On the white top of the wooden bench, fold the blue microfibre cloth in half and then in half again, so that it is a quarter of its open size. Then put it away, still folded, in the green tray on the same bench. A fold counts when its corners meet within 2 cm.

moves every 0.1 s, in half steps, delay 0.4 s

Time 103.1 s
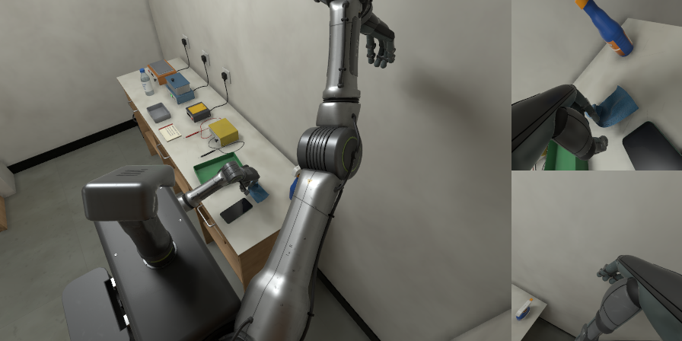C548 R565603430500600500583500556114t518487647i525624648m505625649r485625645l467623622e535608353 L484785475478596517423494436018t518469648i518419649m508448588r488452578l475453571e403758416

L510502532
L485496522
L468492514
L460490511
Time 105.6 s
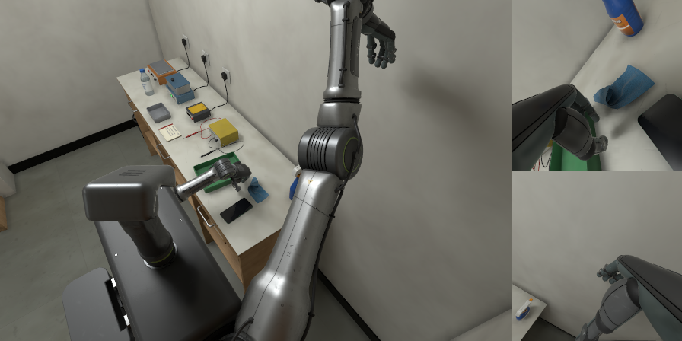C548 R565603430500600500583500556114t518487647i525624648m505625649r485625645l467623622e535608353 L472788485475595519424493436018t518469648i518419649m508448588r488452578l475453571e388751424

L574484475500502512500
L576492475501500510500
L576500475501500510500
L571512477501500508500
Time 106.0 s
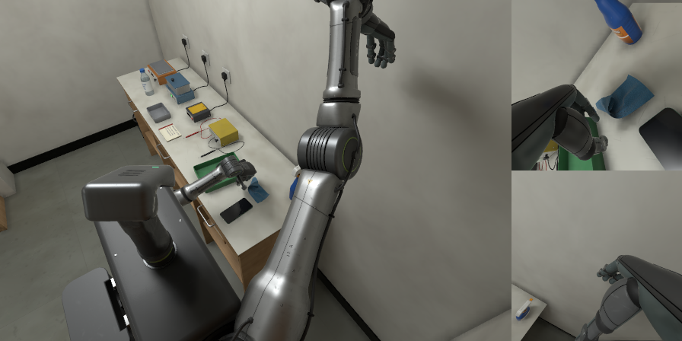C548 R566603430500600500583500556114t518487647i525624648m505625649r485625645l467623622e535608353 L479781482469593521424489436018t518469648i518419649m508448588r488452578l475453571e401754424

L563526480501502508500
L544544485
L523554491
L500544496
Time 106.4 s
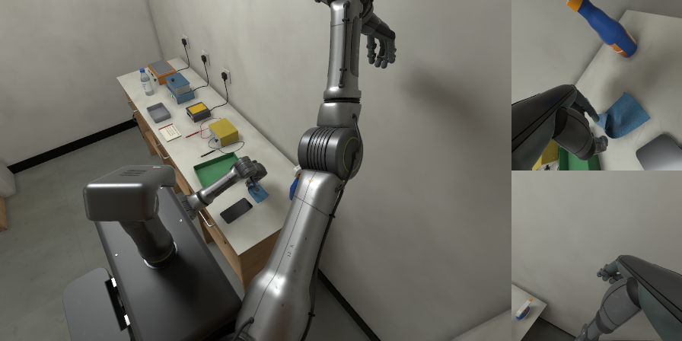C548 R565603430500600500583500556114t518487647i525624648m505625649r485625645l467623622e535608354 L491781479464591520425484436018t518469648i518419649m508448588r488452578l475453571e418757419

L482526502
L473508505
L469500508
L469492508
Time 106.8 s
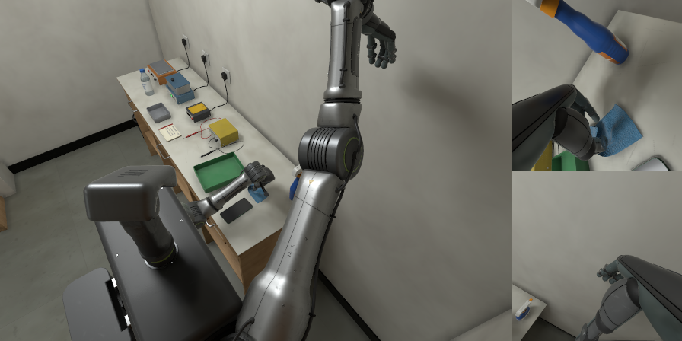C548 R566603430500600500583500556114t518487647i525624648m505625649r485625645l467623622e535608354 L497789477461590521425482437018t518469648i518419649m508448588r488452578l475453571e425759414

L471486508
L477480505
L479476503
L479474503
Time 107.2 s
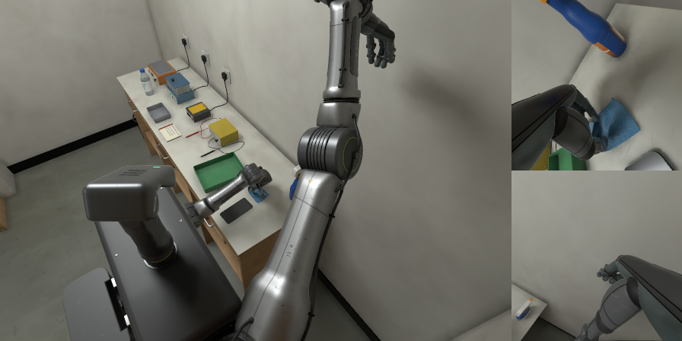C548 R565603430500600500583500556114t518487647i525624648m505625649r485625645l467623622e535608354 L492790479462590521424483437018t518469648i518419649m508448588r488452578l475453571e420759415

L477476505
L475478507
L471482506
L469484506
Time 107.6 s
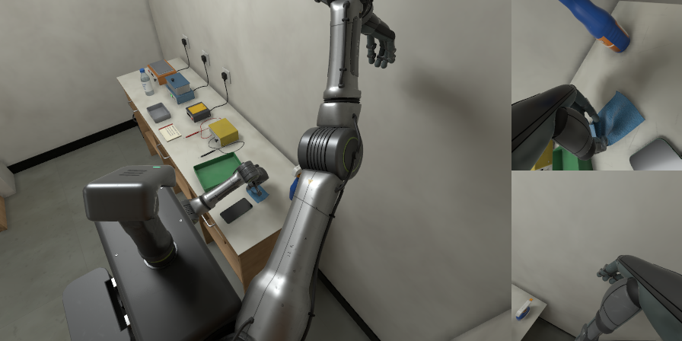C548 R565603430500600500583500556114t518487647i525624648m505625649r485625645l467623622e535608353 L489787480462590521424483437018t518469648i518419649m508448588r488452578l475453571e416758418

L471486506
L479490505
hold
hold
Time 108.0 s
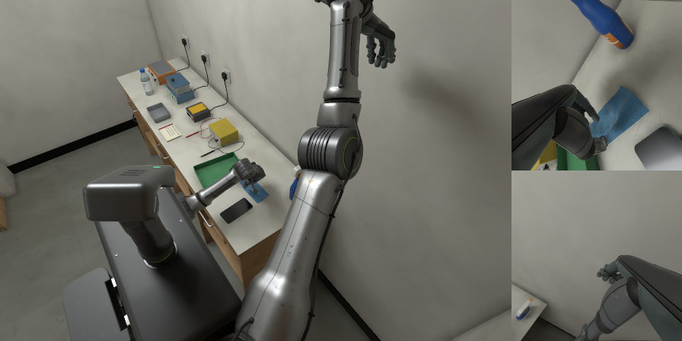C548 R565603430500600500583500556114t518487647i525624648m505625649r485625645l467623622e535608353 L484784481462590521424483437018t518469648i518419649m508448588r488452578l475453571e411757421

hold
hold
L496484498497512492500t500504500i500496500
L494472497492524485500t500508500i500493500
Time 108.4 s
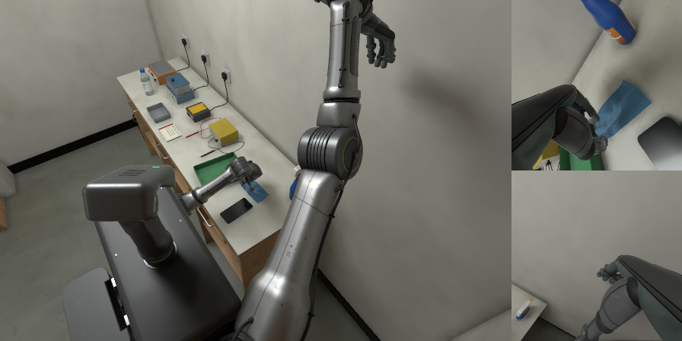C548 R565603430500600500583500556114t518487647i525624648m505625649r485625645l467623622e535608353 L482784482462590521424483437018t518469648i518419649m508448588r488452578l475453571e409756422

L494464497486536480500t500511500i500490500
L496464498484542480500i500492500
L499470496484544484500
L502476496483546488500
L504482497485548492500
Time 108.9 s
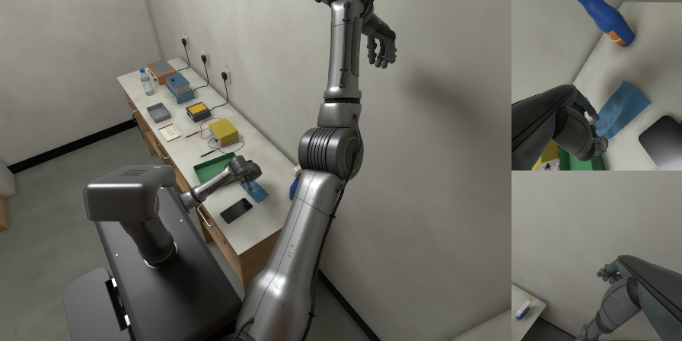C548 R566603430500600500583500556114t518487647i525624648m505625649r485625645l467623622e535608353 L482782482467592522419485443026t518475648i518414649m508448588r488452578l475453571e402752427

L506486497485548494500
L506490497487548494500
L508490497487548494500
L508492497487550494500
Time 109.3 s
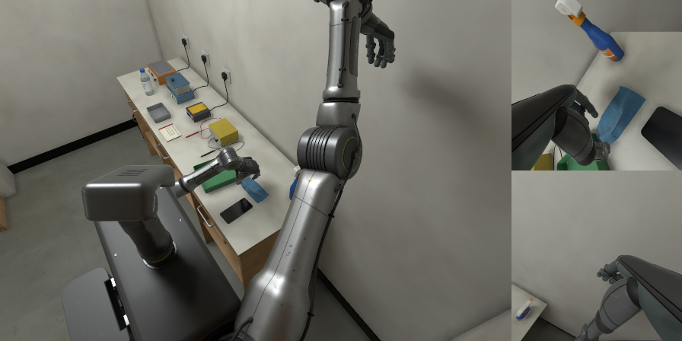C548 R565603430500600500583500556114t518487647i525624648m505625649r485625645l467623622e535608353 L482778482480596520407488465035t518481648i518407649m508448588r488452578l475453571e392744436

L508492497488550497500
L510494497488550497500
L510496497488550497500
L510496497488548499500
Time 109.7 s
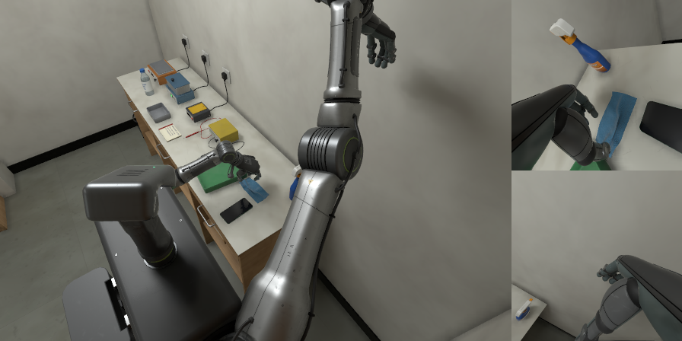C548 R566603430500600500583500556114t518487647i525624648m505625649r485625645l467623622e535608353 L484777482486597518401488489035t518481648i518407649m508448588r488452578l475453571e389740440

L510496497488548499500
L508496497488548499500
L511496495488550499500
L510496497490550499500
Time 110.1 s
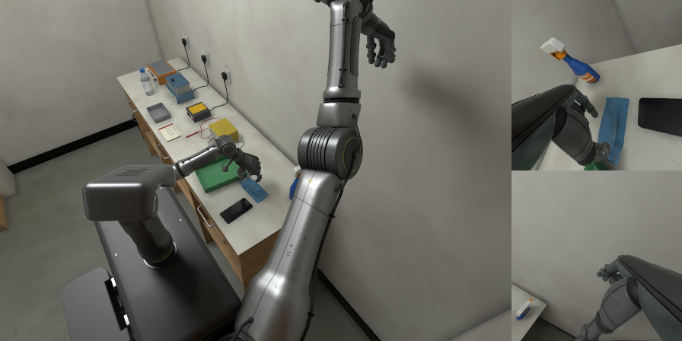C548 R565603430500600500583500556114t518487647i525624648m505625649r485625645l467623622e535608353 L486776481493599514403491520035t518481648i518407649m508448588r488452578l475453571e391735446

L511496495490550499500
L510496497490548499500
L510498497488548500500
L512496498488548500500
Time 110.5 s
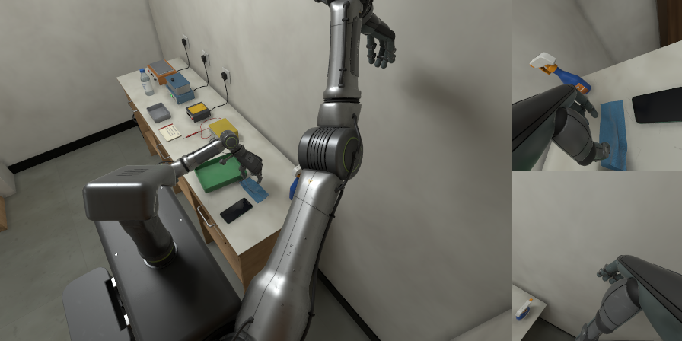C548 R565603430500600500583500556114t518487647i525624648m505625649r485625645l467623622e535608353 L488776481497600509412493546035t518481648i518407649m508448588r488452578l475453571e398733450

L511496495488546499500
L508496497492534499500
hold
hold
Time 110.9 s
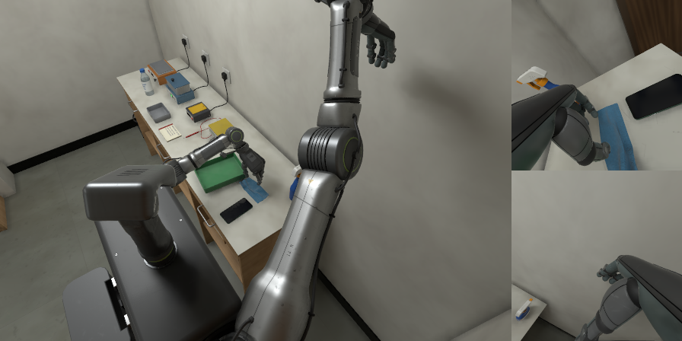C548 R565603430500600500583500556114t518487647i525624648m505625649r485625645l467623622e535608353 L490776481500600504427497569035t518481648i518407649m508448588r488452578l475453571e408732453

L499498496
hold
hold
L497524496
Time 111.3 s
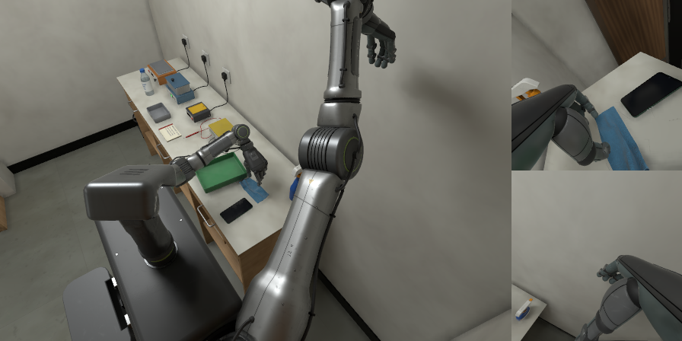C548 R566603430500600500583500556114t518487647i525624648m505625649r485625645l467623622e535608353 L491776481501600500441501581035t518481648i518407649m508448588r488452578l475453571e414731454

L493552495
L491576493500498502500
L493580495
L495566495
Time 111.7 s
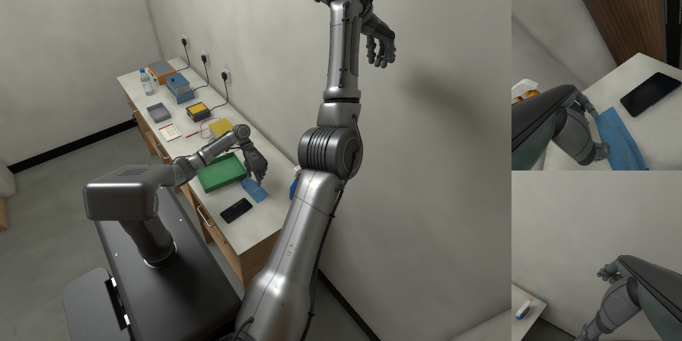C548 R565603430500600500583500556114t518487647i525624648m505625649r485625645l467623622e535608353 L491776481501600500441501581035t518481648i518407649m508448588r488452578l475453571e414731454

L497546496
L498526498
L499514496
hold
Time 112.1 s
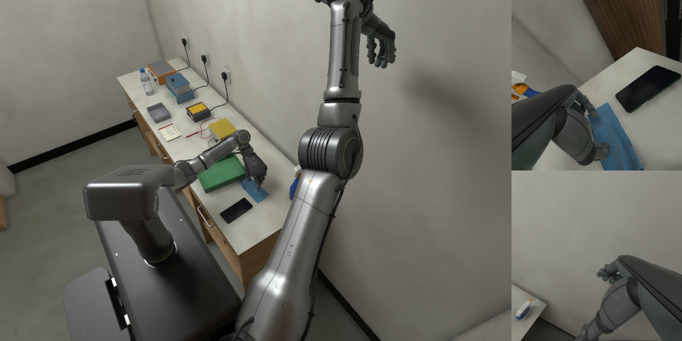C548 R565603430500600500583500556114t518487647i525624648m505625649r485625645l467623622e535608353 L490788480500600499441501580035t518481648i518407649m508448588r488452578l475453571e415735450

hold
hold
hold
Lt500495500i500503500
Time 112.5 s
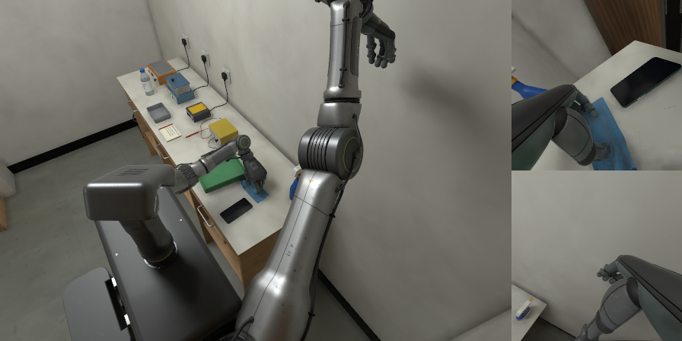C548 R565603430500600500583500556114t518487647i525624648m505625649r485625645l467623622e535608353 L490793480500600499441501580035t518481648i518408649m508448588r488452578l475453571e416736449

Lt500494500i500505500
hold
Lt500496500i500505500
Lt500496500i500505500
hold
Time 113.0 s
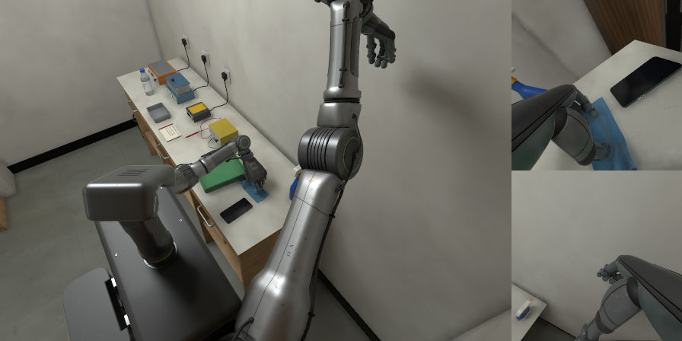C548 R565603430500600500583500556114t518487647i525624648m505625649r485625645l467623622e535608353 L490793480500600499441500580033t518480648i518409649m508448588r488452578l475453571e416737449

Lt500496500i500505500
Lt500496500i500505500
Lt500496500i500505500
Lt500496500i500505500
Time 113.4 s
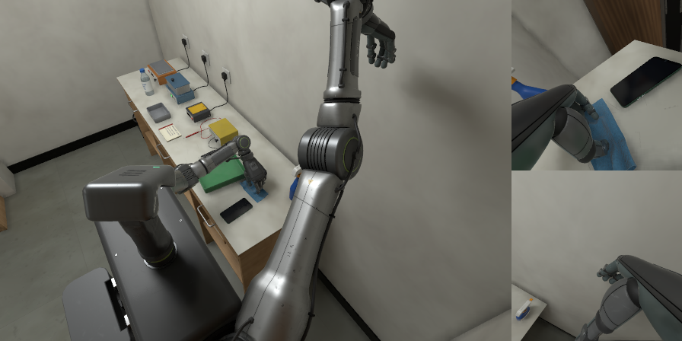C548 R565603430500600500583500556114t518487647i525624648m505625649r485625645l467623622e535608353 L490793480500600499441500580026t518475648i518414649m508448588r488452578l475453571e416737449

Lt500496500i500505500
Lt500495500i500506500
Lt500495500i500506500
Lt500495500i500506500
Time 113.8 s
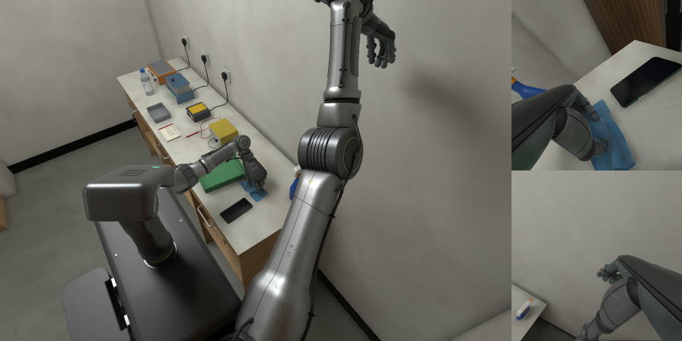C548 R565603430500600500583500556114t518487647i525624648m505625649r485625645l467623622e535608353 L490793480500600499441501580020t518471648i518418649m508448588r488452578l475453571e416737449

Lt500495500i500507500
Lt500495500i501507500
L498502500t500495500i501507500
Lt500495500i501507500
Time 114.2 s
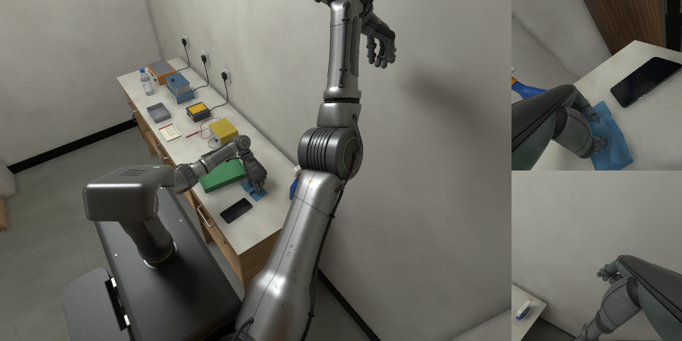C548 R565603430500600500583500556114t518487647i525624648m505625649r485625645l467623622e535608353 L490793480500600499441501580012t518466648i518423650m508448588r488452578l475453571e416737449

Lt500495500
Lt500495500
Lt501494498i502509497
Lt502484495i504520493m500500497r500500497l500500497
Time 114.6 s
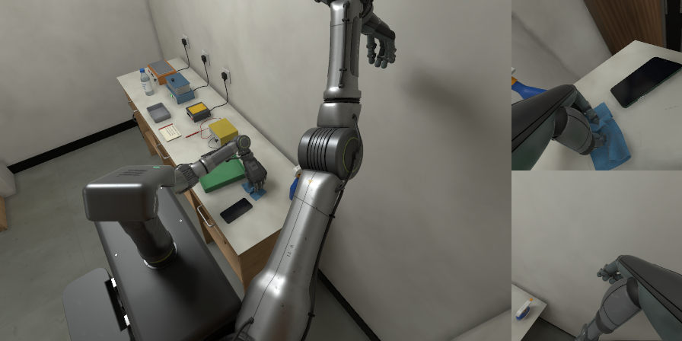C548 R565603430500600500583500556114t518487647i525624648m505625649r485625645l467623622e535608353 L490793480500600499441501580004t518461648i519430650m508448588r488452578l475453571e416736449

Lt502482494i504522492m500500496r500500496l501500497
Lt501487496i502515495l501499497
Lt499490497i499511496m500500496r500500497l501499497
Lt499492498i498509497m500500496r500500497l501499497
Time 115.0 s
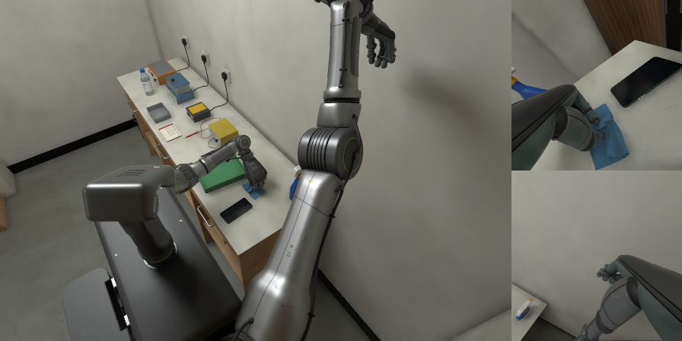C548 R565603430500600500583500556114t518487647i525624648m505625649r485625645l467623622e535608353 L490793480500600499441501580000t519455647i520437649m508448588r488452578l474453570e416736449

Lt499495498i499507498m500500496r500500497
Lt500496499i501505499m500500496r500499497l500500497
Lt500496499m500499498l499499498
Lt500496499i500503499m500500501r499499500l499500500
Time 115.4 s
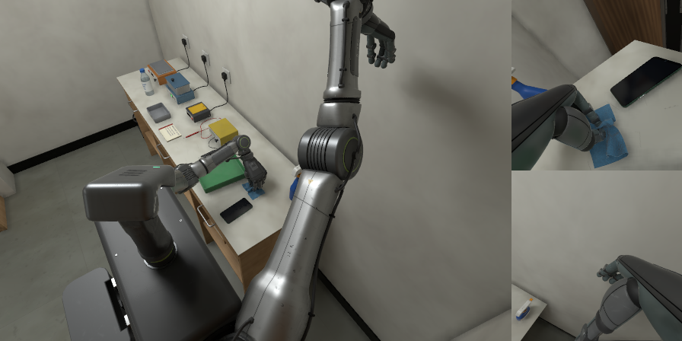C548 R565603430500600500583500556114t518487647i525624648m505625649r485625645l467623622e535608353 L490793480500600499441501580000t518456648i520438649m508448582r488452573l475452566e416736449

Lt500496499i500503499m500500503r499499502l500500502
L498498498502500500500m500500504r500500503l501501503
L498476498506500503500m500500504r500500503l501501503
L498450500511500507500r500501503
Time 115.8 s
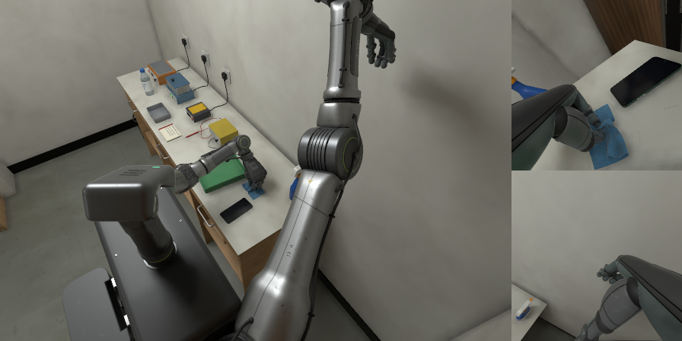C548 R565603430500600500583500556114t518487647i525624648m505625649r485625645l467623622e535608353 L490793480500600499441500580000t518457648i520439650m508448579r488451570l474452564e416736449

L496432501520500515500t500496499m500500502l500500502
L494428503530500522500m500500502r500500502
L491442507535500527500i500501500
L489458511539500527500l501500501
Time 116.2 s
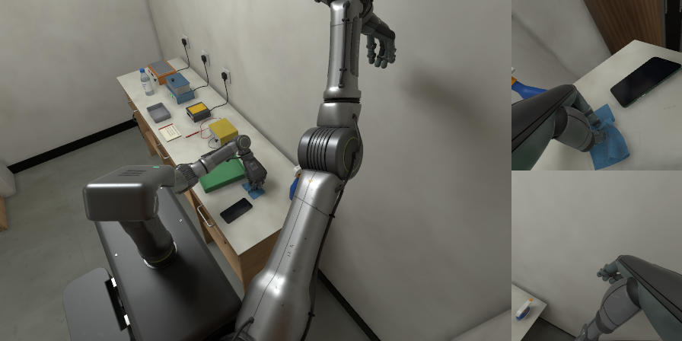C548 R565603430500600500583500556114t518487647i525624648m505625649r485625645l467623622e535608353 L490790480499600502441498580000t518458648i520439649m508448584r488451574l475453567e415736449

L488474515539500529500r500500501
L488482517539500527500m500500501
L491488511528500520500
L493492505517500512500
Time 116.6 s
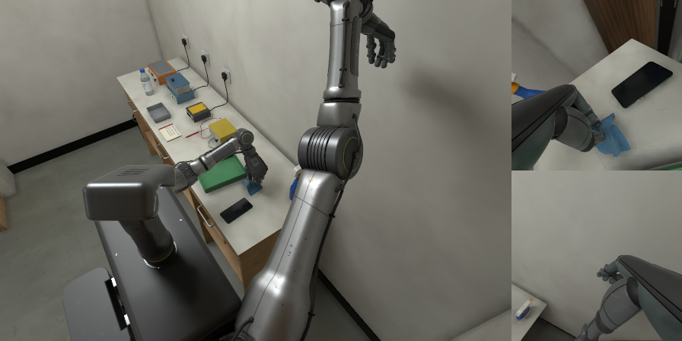C548 R565603430500600500583500556114t518487647i525624648m505625649r485625645l467623622e535608353 L488781483486597519442476578000t518457648i520438650m508448586r488452576l474453569e416736450

hold
hold
hold
hold
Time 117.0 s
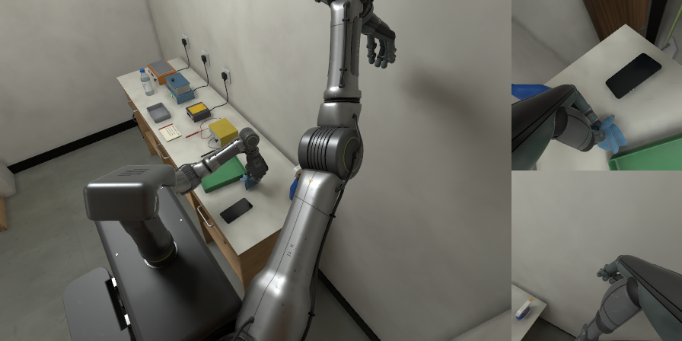C548 R566603430500600500583500556114t518487647i525624648m505625649r485625645l467623622e535608353 L486779486475590535446457573000t518457648i520438650m508448587r488452577l475453569e419738448

hold
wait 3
L501498494
L510508483502500502500
L518518472504500502500
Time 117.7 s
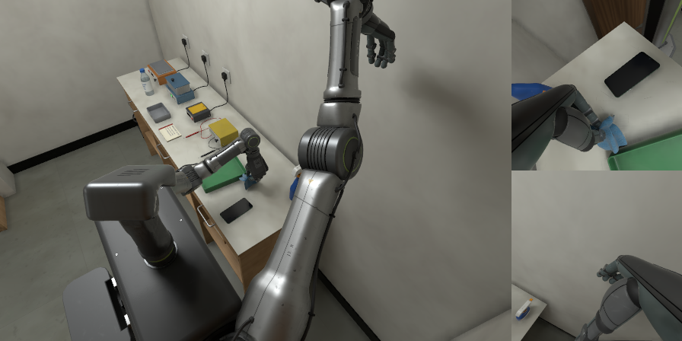C548 R565603430500600500583500556114t518487647i525624648m505625649r485625645l467623622e535608353 L485779486474590535447456572000t518457648i520438650m508448587r488452577l475453569e420738447

L525526461
L528530457500500498500
L528530457495500495500
L527532459487500490500
L525530461482500486500
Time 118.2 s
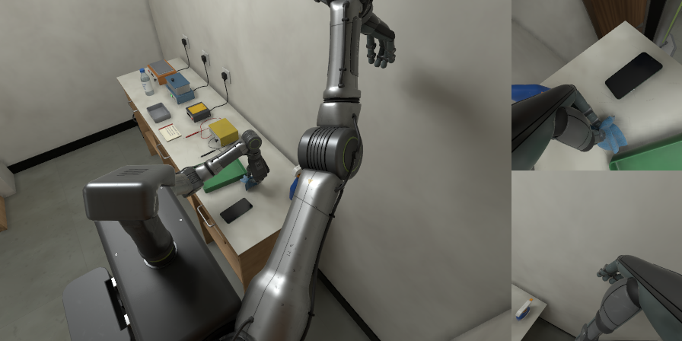C548 R565603430500600500583500556114t518487647i525624648m505625649r485625645l467623622e535608353 L488781483473589536447455572000t518457648i520438650m508448587r488452577l475453569e423740444

L523530463474500481500
L522528467470500478500
L518526470469500476500
L513516477476500481500
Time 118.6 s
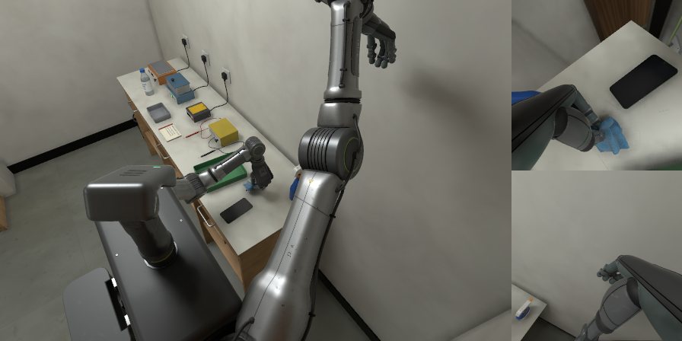C548 R566603430500600500583500556114t518487647i525624648m505625649r485625645l467623622e535608353 L492787476476592532446460574000t518457648i520438650m508448587r488452577l475453569e425744440

hold
hold
L500498496
hold
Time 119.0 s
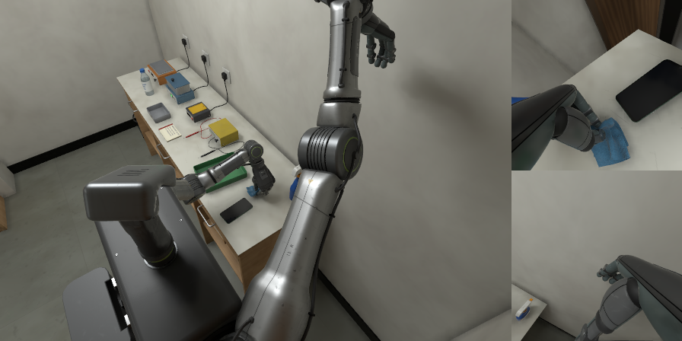C548 R565603430500600500583500556114t518487647i525624648m505625649r485625645l467623622e535608353 L496791471487598517442479579000t518457648i520438650m508448587r488452577l475453569e423744440

hold
hold
hold
Lt500499500i500499500r500500501l500500501
Lt500503500i499493500m500500501
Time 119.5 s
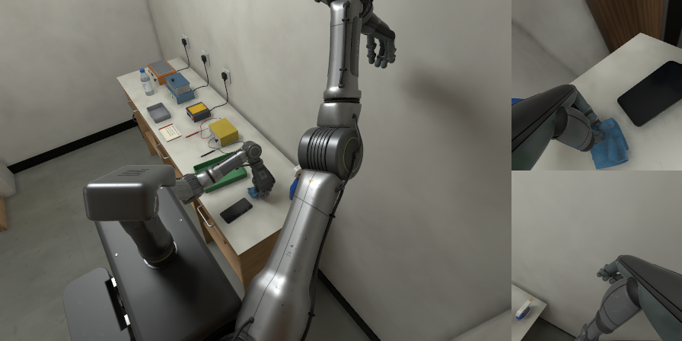C548 R565603430500600500583500556114t518487647i525624648m505625649r485625645l467623622e535608353 L497792471490598514442482579000t518457648i520438650m508448587r488452577l475453569e422744441

Lt500506500i499488500r500501502l500501501
Lt500507500m500500501
Lt500504500i499493500
hold
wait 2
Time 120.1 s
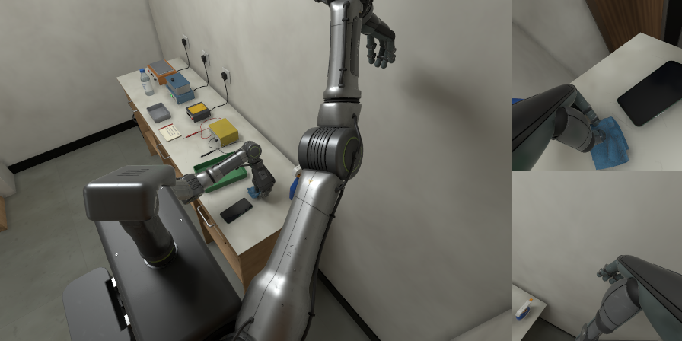C548 R565603430500600500583500556114t518487647i525624648m505625649r485625645l467623622e535608353 L497792471490598514442482579004t518460648i519430650m508448588r488452578l475454570e422744441

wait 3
L503498492
L506498487
L510498483
L510498481
hold
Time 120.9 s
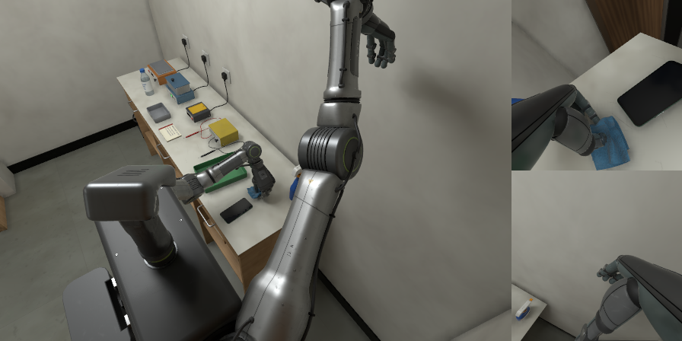C548 R565603430500600500583500556114t518487647i525624648m505625649r485625645l467623622e535608353 L497792471490598514442482579008t518463648i518426650m508448588r488453579l475454571e422744440

hold
L500498496
hold
hold
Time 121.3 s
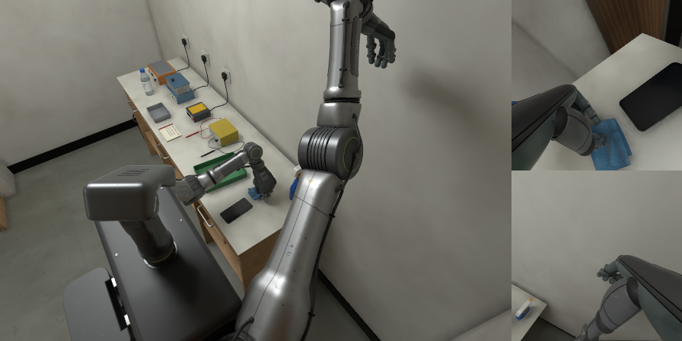C548 R565603430500600500583500556114t518487647i525624648m505625649r485625645l467623622e535608353 L499792468490598514442482579008t518463648i518426649m508448588r488453579l475454571e423745439

L498500498494500497500i500499500
L498504500489500493500
L496506501485500490500i500498500
L496506501483500488500
L496506500i499497500
hold
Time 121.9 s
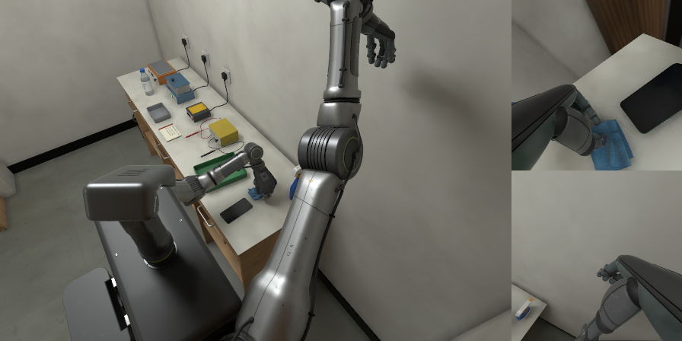C548 R565603430500600500583500556114t518487647i525624648m505625649r485625645l467623622e535608353 L499792468490599513442484579008t518463648i518426649m508448588r488453579l475454571e423744440

Li499496501
Li499496501
hold
Li499495501
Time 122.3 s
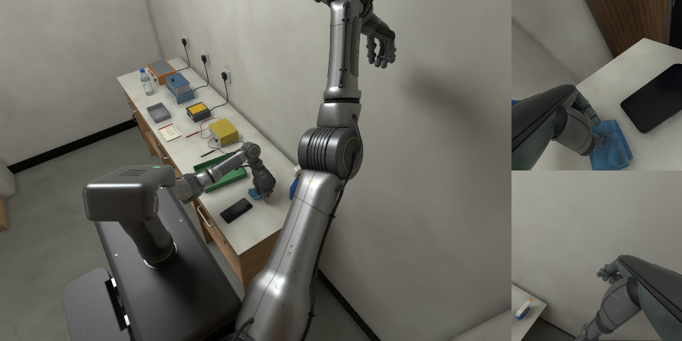C548 R565603430500600500583500556114t518487647i525624648m505625649r485625645l467623622e535608353 L499793468496600505441493580008t518463648i518427648m508448588r488453579l475454571e421743441

Lt500496500i500500501
Lt500495500i500502501
L499502496t500495500
L498502498t500494500i500504500
Lt500497500
